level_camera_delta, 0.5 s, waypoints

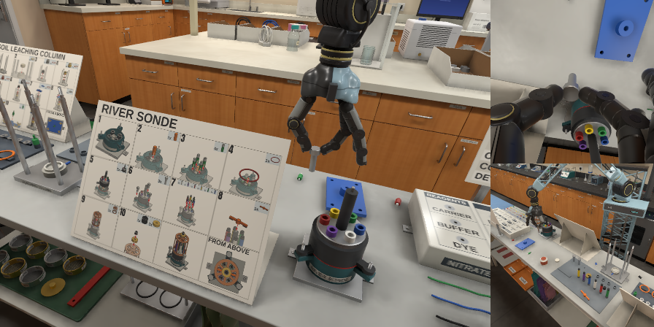R 179 284 575, 0 100 0, 98 0 -19, 18, tips 0 -23 175, 30 95 176, 0 18 177, -30 95 177. Base. Camera 480, 3 51 86, 100 -6 0

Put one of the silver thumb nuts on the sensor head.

R549519416499510499485t500510497i500500500m500485495r500500500 B500500500
